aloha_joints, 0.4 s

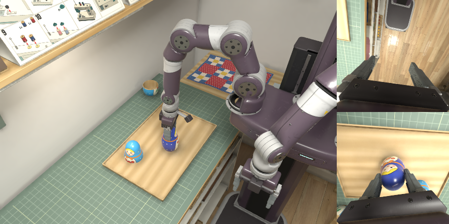R joints 75 27 57 93 -1 4 2, 132 -462 110, 0 0 -100, 97 25 0, 61. L joints -37 24 12 111 0 33 37, 348 -28 298, 0 0 -100, 0 100 0, 94. Torso joints 874. Base. Camera 862 0 1071, -60 -39 -69, -55 84 0
[-0.645, 0.413, 0.214, 1.941, -0.001, 0.575, 0.645, 1.00, 1.314, 0.464, 0.999, 1.621, -0.020, 0.062, 0.028, 0.65, 0.874, 0.000, 0.000, 0.000]

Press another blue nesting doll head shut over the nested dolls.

[-0.644, 0.410, 0.214, 1.944, 0.000, 0.575, 0.643, 1.00, 1.313, 0.460, 0.999, 1.625, -0.021, 0.063, 0.030, 0.77, 0.873, 0.000, 0.000, 0.000]
